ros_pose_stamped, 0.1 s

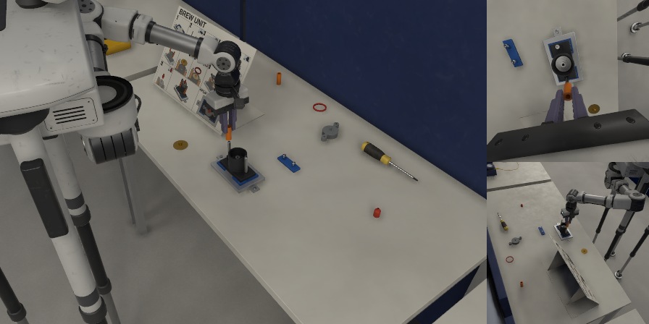R 565 198 150, 0 0 -100, -96 -29 0, 15. Base. Camera 244 -856 988, 25 71 -66, 94 -33 0
pose: {position: {x: 0.5652, y: 0.1983, z: 0.1502}, orientation: {x: 0.802, y: -0.597, z: 0.000, w: 0.000}}
gripper: {position: 0.0154}
base: {forward: 0.0000, left: 0.0000, turn_left: 0.000}

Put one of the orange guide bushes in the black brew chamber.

pose: {position: {x: 0.5661, y: 0.1980, z: 0.1453}, orientation: {x: 0.802, y: -0.597, z: 0.000, w: -0.001}}
gripper: {position: 0.0000}
base: {forward: 0.0001, left: 0.0000, turn_left: 0.000}
